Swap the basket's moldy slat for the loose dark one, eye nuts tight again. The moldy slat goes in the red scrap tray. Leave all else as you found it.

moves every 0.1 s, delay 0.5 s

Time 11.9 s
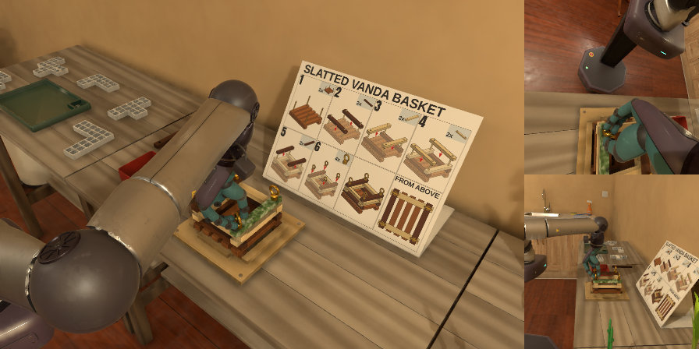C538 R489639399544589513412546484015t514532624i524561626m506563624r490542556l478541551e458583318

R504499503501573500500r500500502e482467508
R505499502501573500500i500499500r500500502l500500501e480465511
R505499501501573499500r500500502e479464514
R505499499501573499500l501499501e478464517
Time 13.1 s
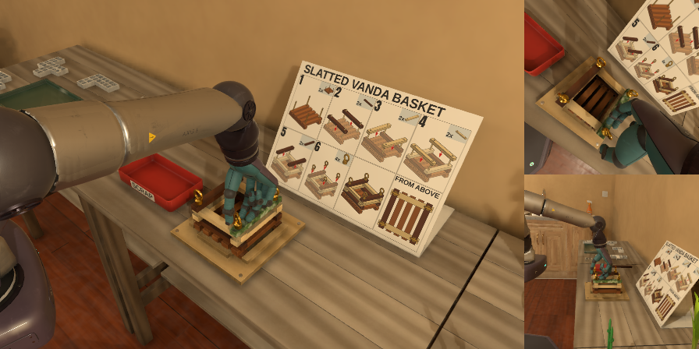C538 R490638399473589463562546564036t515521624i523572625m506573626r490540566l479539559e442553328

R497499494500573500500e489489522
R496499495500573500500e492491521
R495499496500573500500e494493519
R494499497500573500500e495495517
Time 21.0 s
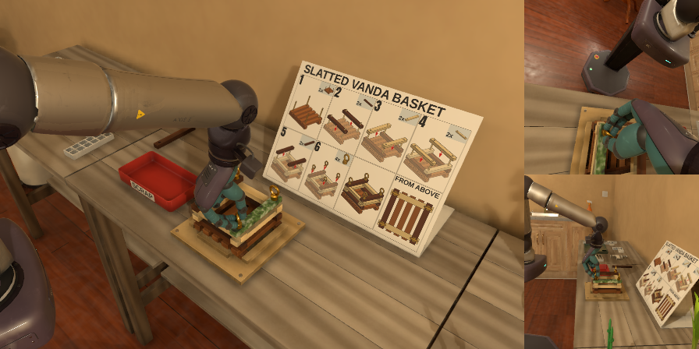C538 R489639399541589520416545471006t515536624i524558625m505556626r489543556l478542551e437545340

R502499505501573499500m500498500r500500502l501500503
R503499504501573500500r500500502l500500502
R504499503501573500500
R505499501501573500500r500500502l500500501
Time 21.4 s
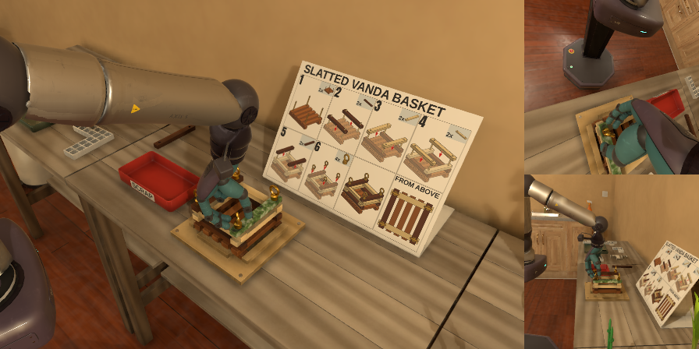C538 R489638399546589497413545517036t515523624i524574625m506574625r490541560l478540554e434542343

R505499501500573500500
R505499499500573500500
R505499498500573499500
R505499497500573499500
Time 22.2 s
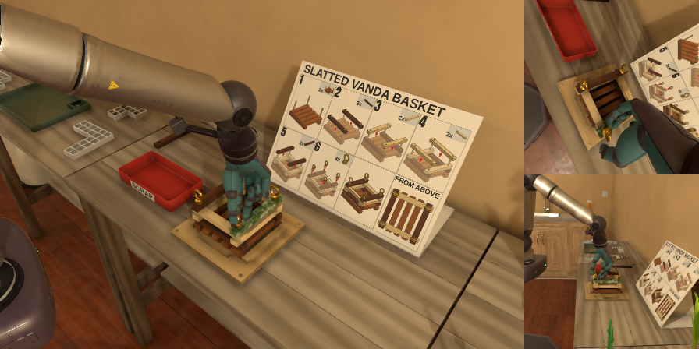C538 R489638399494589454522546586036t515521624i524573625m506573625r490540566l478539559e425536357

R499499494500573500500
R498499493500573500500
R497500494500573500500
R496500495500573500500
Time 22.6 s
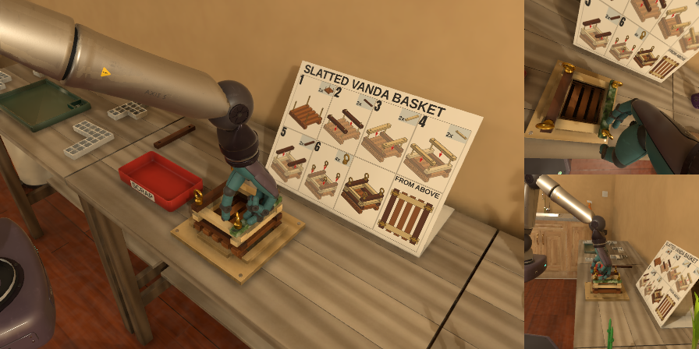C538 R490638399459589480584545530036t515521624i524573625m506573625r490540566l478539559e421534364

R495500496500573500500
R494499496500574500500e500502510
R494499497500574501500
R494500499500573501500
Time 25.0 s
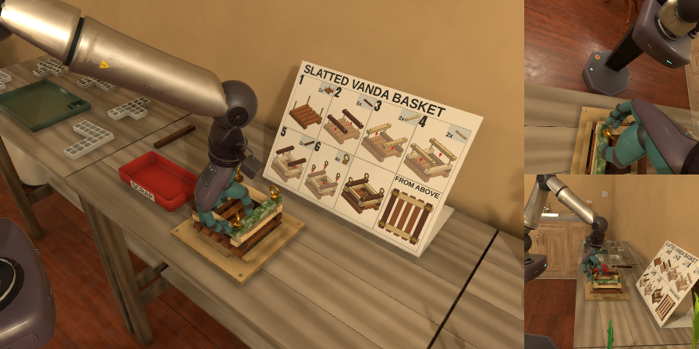C538 R489639398540589521416545469036t515521624i524573625m506573625r490540566l478539559e417535380

Rt500503500i500496500m500496500
Rt500503500m500496500
Rt500503500i500496500m500496500
Rt500504500i500496500m500496500
Ri500496500m500496500
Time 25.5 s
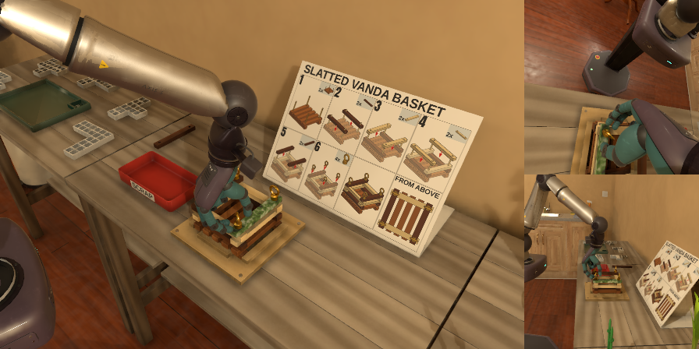C538 R489639398540589521416545469029t515525624i524569625m506569625r490540566l478539559e417535380

Rt499504500i500496500m500496500
Rt499504500i500496500m500496500
Rt500504500i500496500m500496500
Rt500504500i500496500m501500500
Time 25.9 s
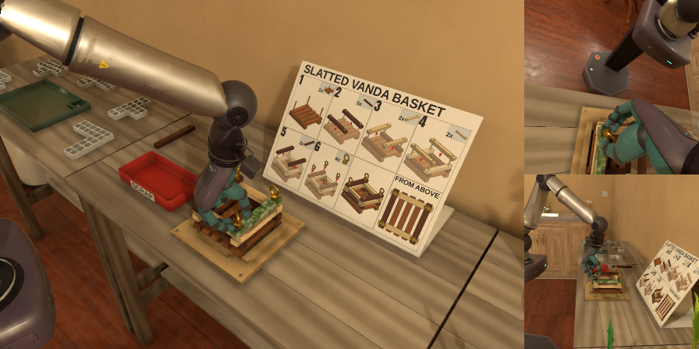C538 R489639398540589521416545469021t516528624i524564625m506564625r490540566l478539559e417535380

Rt500504500i500496500m500501500
Rt500504500i500496500
R500500499500493500500t500503499i499498499m500497499
R501500498501481500500t501509497i498496498m500494498r500500497l501500498
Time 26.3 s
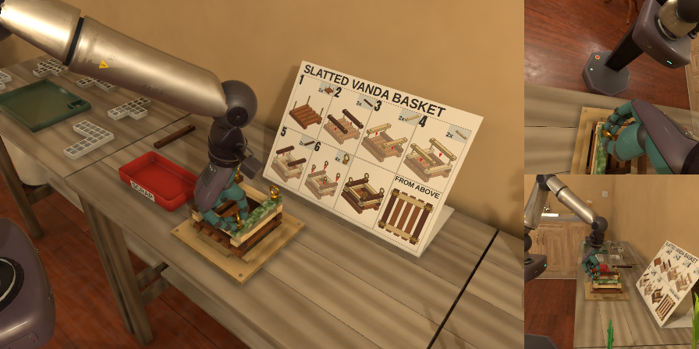C538 R489639398540589521416545469012t515533624i524559625m506560625r490540566l478539559e417535380

R502500497501464499500t501508497
R504500496500447499500t501509497i499495498r500500497l501501497
R505499497500435499500t500510496i499494497m500494497r500500497
R506499497500429499500t500512495i499493497m500493497l501500498
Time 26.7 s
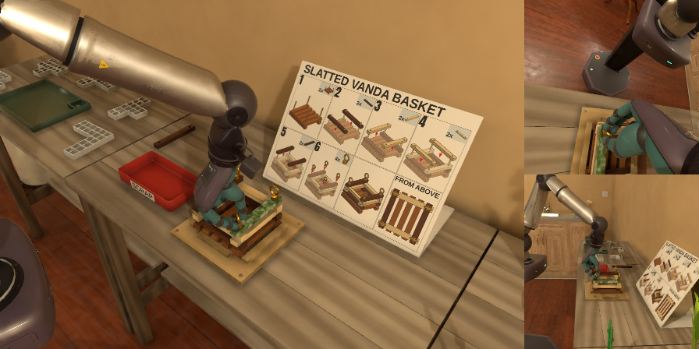C538 R489639398540589521416545469008t515536625i525557626m506560625r490540566l478539559e417535380

R507499499500427499500t500513495i498492497m499492497r500500497l500500498
R506499499500427499500t500514495l500500498
R505499501500427499500r500501497l500500498e502498486
R504499502500427499500m500493497r500501497l500501498e502498485
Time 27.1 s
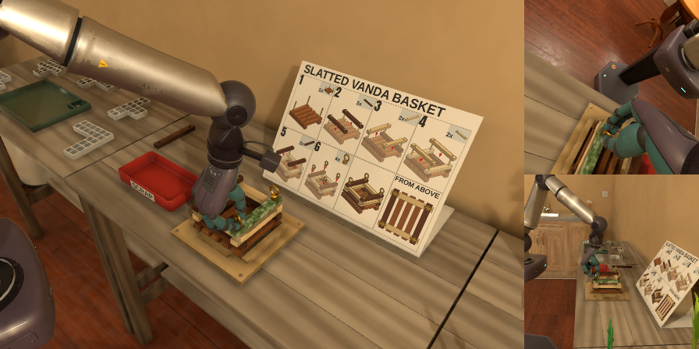C538 R489639398527589537438546436006t516537624i524557625m506559625r490540563l479540556e417535379

R504499503500427499500e503499485
R503499504500427500500e503499485
R502499505500427500500t499514495r500501499l500501499
R500499505500427500500
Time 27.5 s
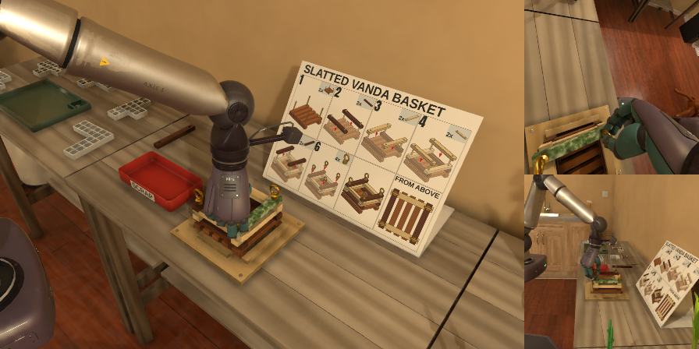C538 R490639398490589545508546411005t516537623i523557625m505558625r490540559l479540554e418534376

R499499505501427500500
R497499505501427500500t498514495r500501499
R497499504501427500500
R496499503501427500500
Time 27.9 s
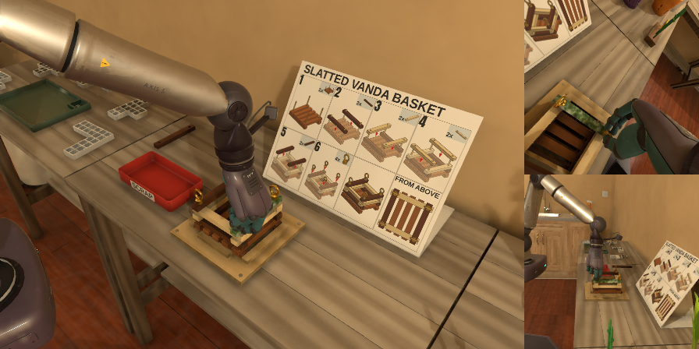C538 R490639399459589521573545449005t516537623i523557625m506558625r490541557l478541552e419534371

R495499503500427500500
R494499502500427500500e514506476
R494499500500427501500
R494499499500427501500
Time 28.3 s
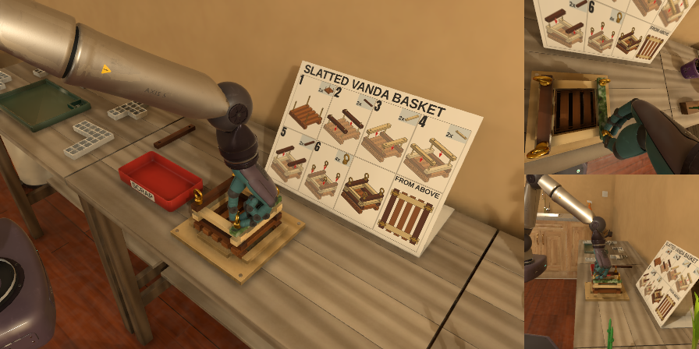C538 R490639399458589482586545522005t516537623i523557625m506558625r490542556l478542551e421534366

R494499497500427501500
R494499496500427501500
R494500495499427501500t497513495
R495500494499427500500
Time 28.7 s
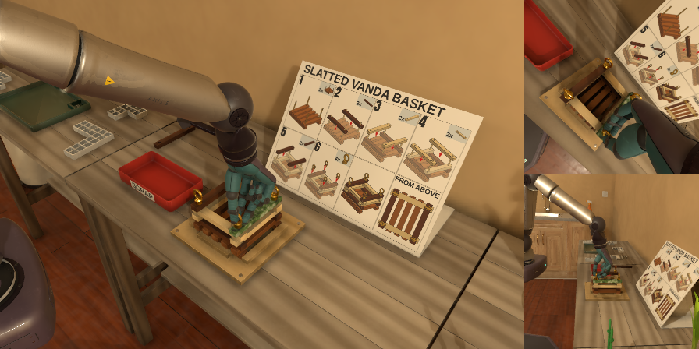C538 R489639400487589456539545580005t516537623i523557625m506558625r490543556l478542551e424535359

R496500493499426500500
R498499493499427500500
R500499493499427500500e516513482
R501499493499427500500e515513483
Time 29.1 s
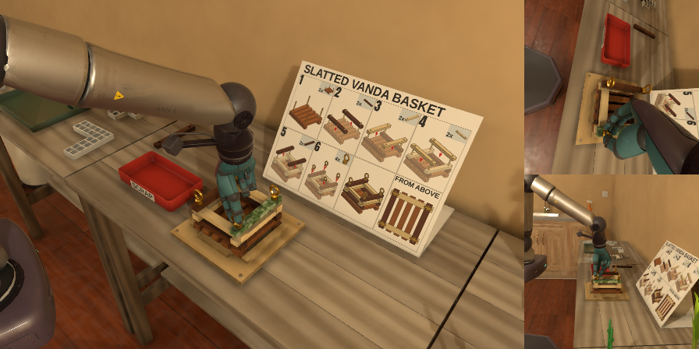C538 R489639399524589462464545582005t516537623i523557625m506558625r490543556l478542551e428538351

R501500494499442500500e511511487
R501500496499465499500e506506494
Re503503498
hold
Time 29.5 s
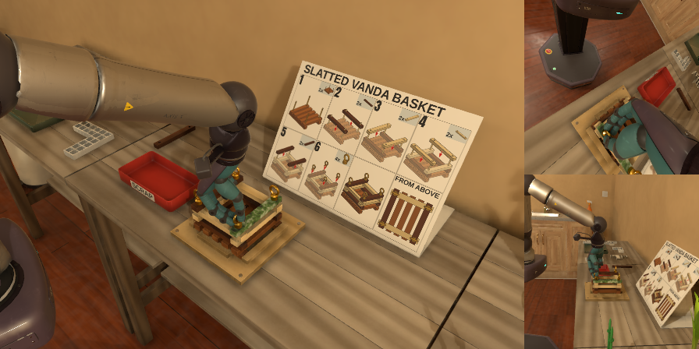C538 R488639399546589494415545525006t515537623i523557625m506558625r490543556l478542551e432541344

hold
Rt498512496
R500499499499501499500t499506498i500496499m500496498
R500499500499504499500t500499500i500501500m500501500
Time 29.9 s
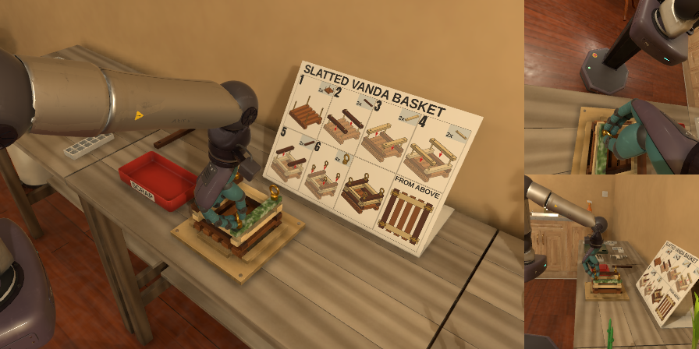C538 R489639398541589521415545473006t515537623i523557625m506558625r490543556l478542551e436545339

R500498500500512499500t500498500i500503500m500503500
R499498501500523499500t500496500i500504500m500504500
R498497502500541500500t500488500i500512500m500512500r500499502l500499502
R498497504500557500500t500487500i500513500m500512500r500499504l501498503
R499497505500568500500i500509500m501508500r500497505l501498506
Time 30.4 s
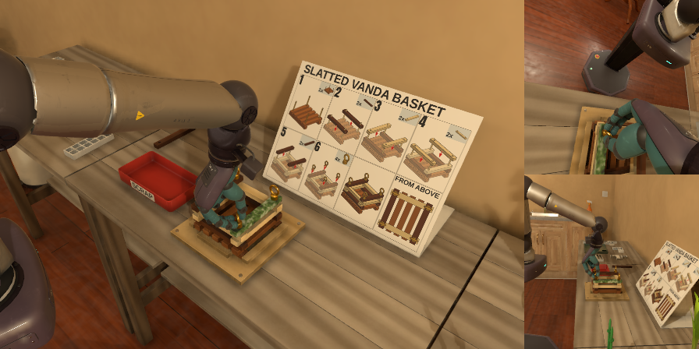C538 R489639398540589522416545469006t515537624i523557625m506558625r490543556l478542551e437545339

R500498506501571500500r500499506l500500504
R501499505501573500500l500500503
R503499504501573500500t500499500r500501503l500500502
R504499503501573500500t500499501r500500502
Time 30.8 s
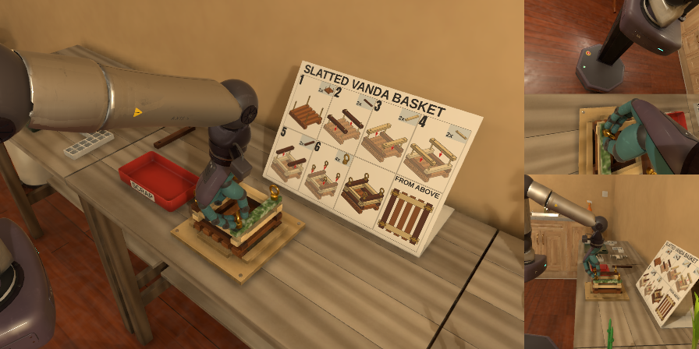C538 R489638399545589511412546490018t515531624i524564625m506565625r490542556l478542552e435544341

R504499502501573500500r500500502
R505499501501573500500l501500501
R505499500500573500500
R505499499500573500500l500499501
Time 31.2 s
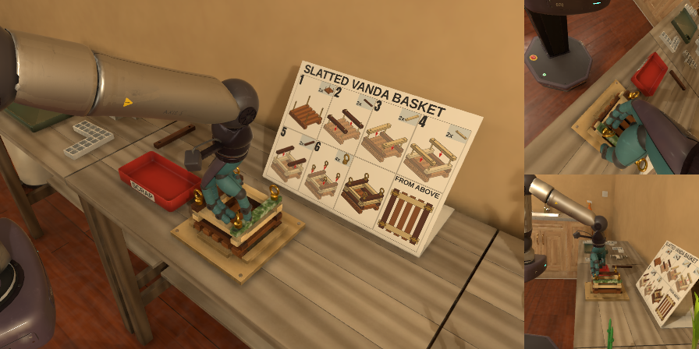C538 R489638399538589475433546558036t515522624i524572625m506573625r490540563l478540557e431540347

R505499498500573500500
R504499496500573499500
R503499495500573499500e489496517
R502499495500573499500
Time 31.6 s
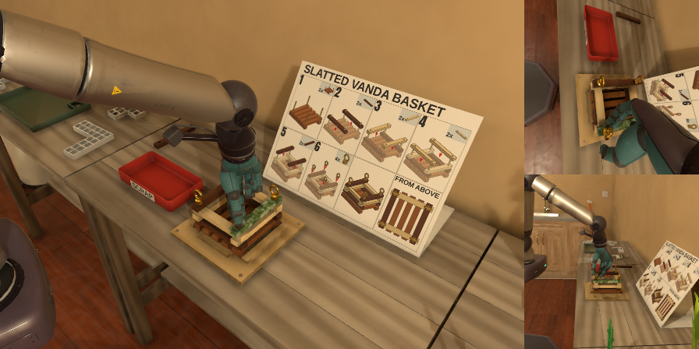C538 R489638399510589455491545589037t515521624i524572625m506573625r490540566l478540559e426536354

R502500494500574499500
R501499494500574500500
R499499494500574500500
R498499494500573500500
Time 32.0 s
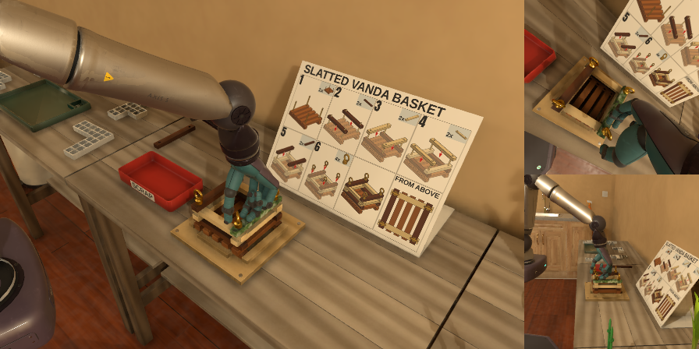C538 R490638399468589467568546557037t515521625i524572625m506573625r490541566l478539560e422534362

R496500494500573500500
R495500495500573500500
R495500496500573500500
R494499497500573500500
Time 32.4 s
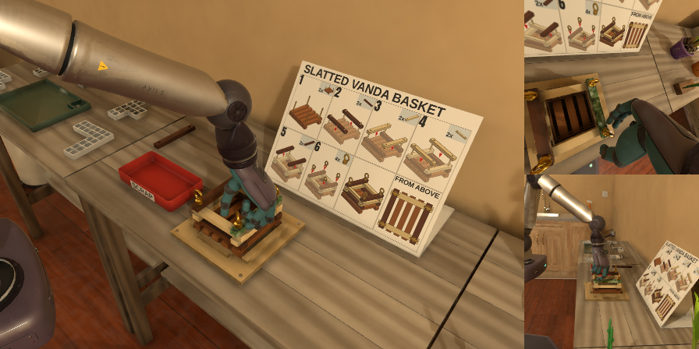C538 R490638399454589503588545484037t515521625i524572625m506573625r490541566l478539560e419534367

R494500498500573500500e501502508
R494500499500573501500
R494501500500573501500
R494502502500573501500
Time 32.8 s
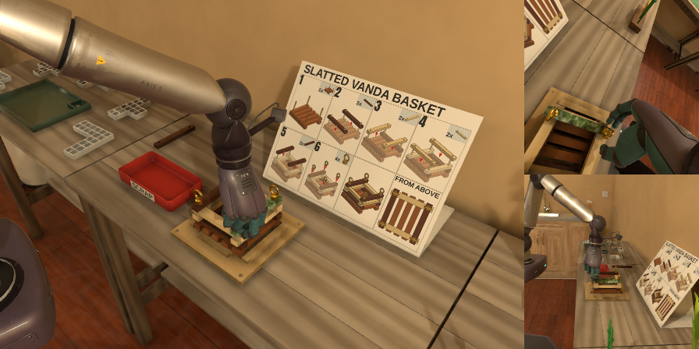C538 R490638398473589537544546423037t515521625i524572625m506573625r490541566l478539560e417534373

R495503503500570501500
R497502502500549500500
R498500501500526500500
R499499499
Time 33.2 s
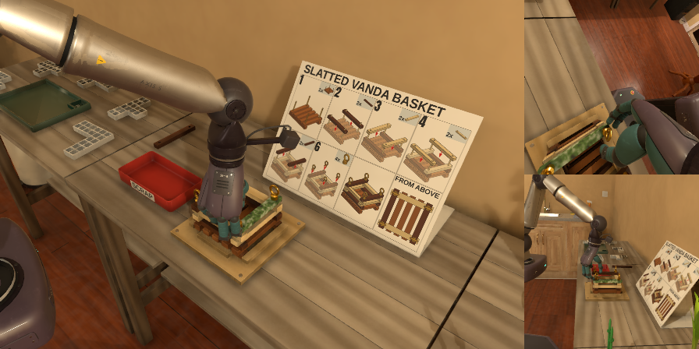C538 R489638398511589545470546416037t515521625i524572625m506573625r490541566l478539560e417534376

hold
hold
hold
Rt500506500i500496500m500496500
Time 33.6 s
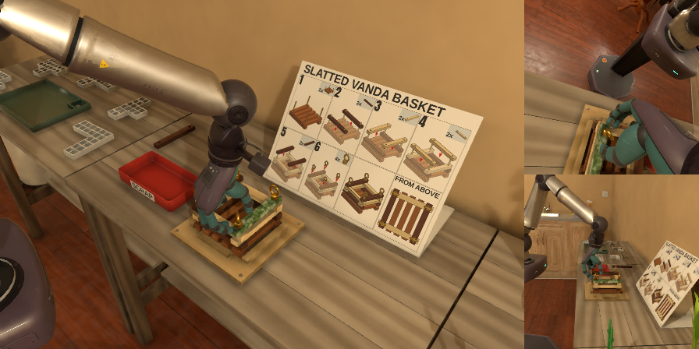C538 R489639399539589524419545463037t515521625i524572625m506573625r490541566l478539560e417535379

hold
Rt500505500i500496500m500496500
Rt500505500i500496500m500496500
Rt500505500i500496500m500496500
Rt500505500i500496500m500496500
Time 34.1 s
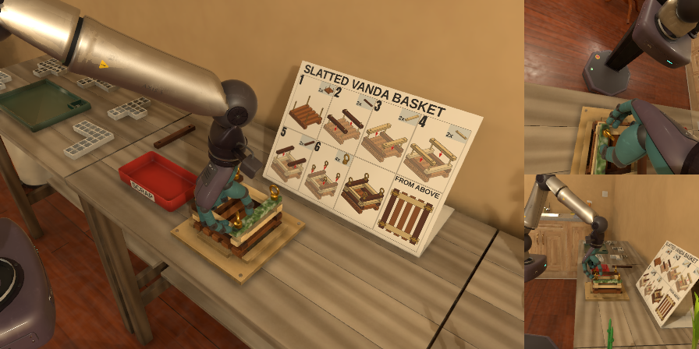C538 R489639398541589521416546469037t515521625i524572625m506573625r490541566l478539560e417535380

Rt500504500i500496500m500496500
Rt500505500i500496500m500496500
Rt500505500i500496500m500495500
Rt500505500i500496500m500495500
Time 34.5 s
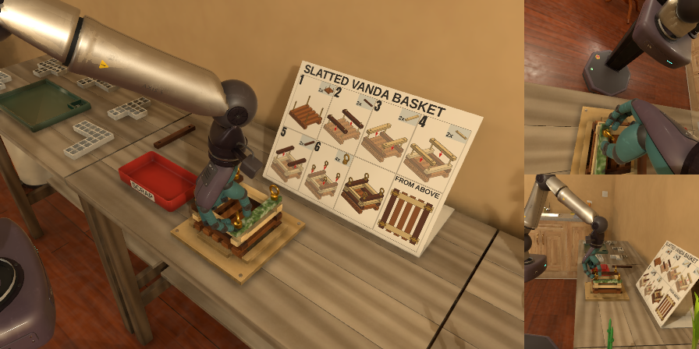C538 R489639398541589521416546469025t515528625i524567625m506567625r490541566l478539560e417535380

Rt500505500i500496500m500495500
Rt500500499i500496500m500500499
R500500499500494500500t500500499i500495500m500501499
R501500498501483500500t500509497i499498499m500495498l501500499
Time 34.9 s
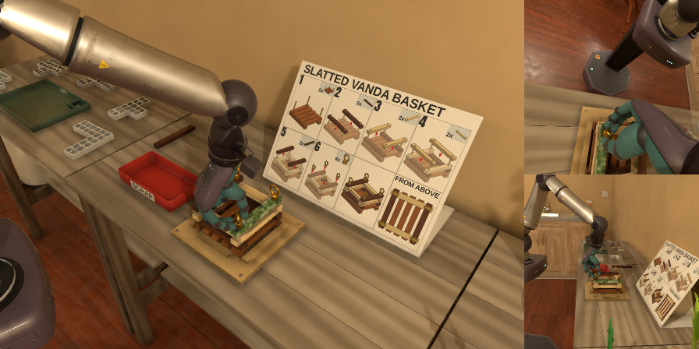C538 R489639398541589521416546469015t515533625i524563625m506563625r490541566l478539560e417535380

R502500497501466500500t501515496i499496498m499493498r500500497l501500497
R503500496500449500500t501517495i498494497m499492498
R504500496500436499500t501517495i498492497m499491497r500500497l501500497
R505500497500430499500t500518493i498491496m500491496r500500497l501501497
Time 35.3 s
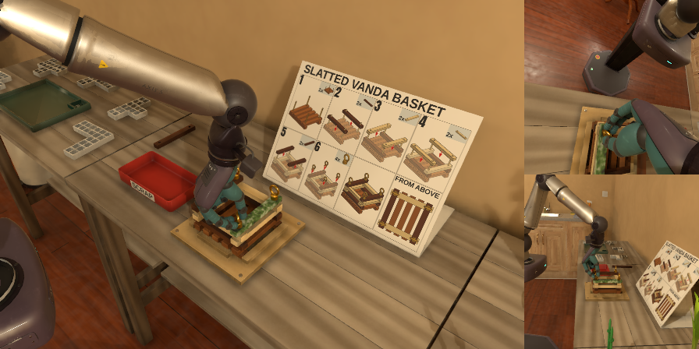C538 R489639398540589521416545469009t515535625i524558626m507560625r490541566l478539560e417535380

R505500498500428499500
R506499499500427499500t498516494i499492497r500500497l500500498
R506499501500427499500t497513495m500493497r500500497l500500498
R505499502501427499500t497515495m500492497l500500498
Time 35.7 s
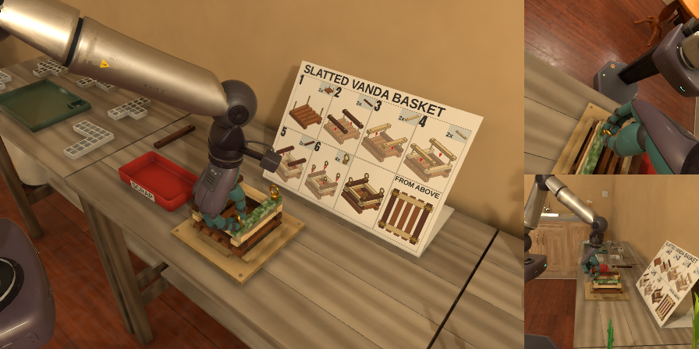C538 R489639398527589536437545437006t516538624i523559625m506559625r490540563l479539557e418535378

R504499503501427499500t497514495m500493497r500501498l500501498
R503499504501427499500t497515494m500492496r499501498e503498483
R502500504501427499500t497512496i499493498m500493497l500501499
R501499505501427499500t497514495r499501499l500501499
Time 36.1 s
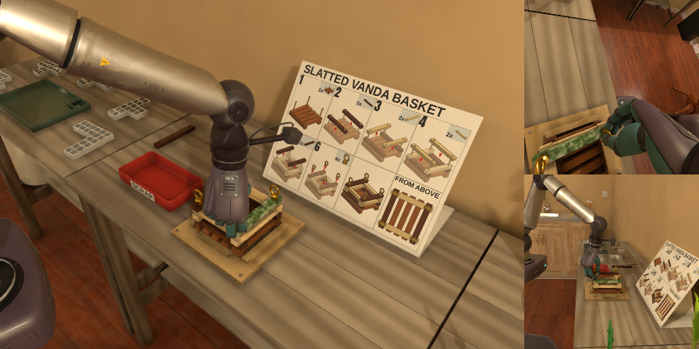C538 R489639398490589545506545411005t517538624i523559625m506558625r491540560l479539554e418534376

R499499505501427500500t497513496
R498499505500427500500t497515495i499492498m500492497r500502499
R497500504501427500500t497516494i499491497m500491496
R495500504501427500500t497517494
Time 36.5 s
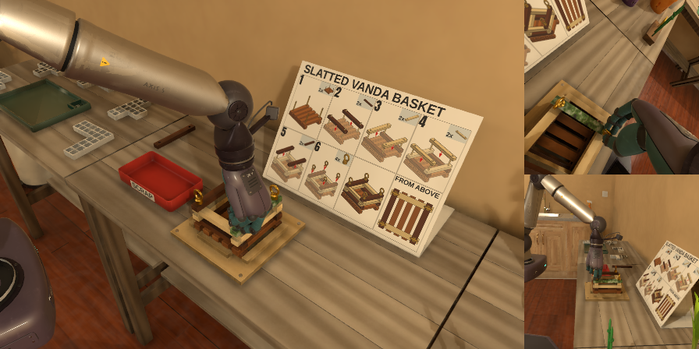C538 R490639399460589522572546447005t517538624i523559625m506559625r490541557l479540552e419534372

R494500503501427500500
R494500502500427500500e514506475
R494500500500431501500
R494499499500437501500
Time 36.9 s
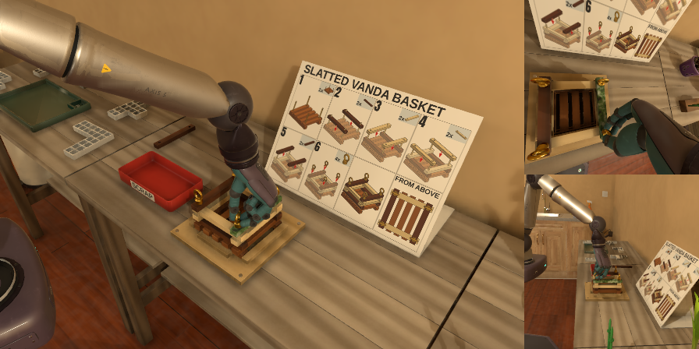C538 R490639399457589483587545520006t516538625i524559625m506559625r490543556l478541551e421534366

R495499498505448501500
R497498496514460503500t498513495m500490496
R498498495522469506500
R500498494526474509500m500490495
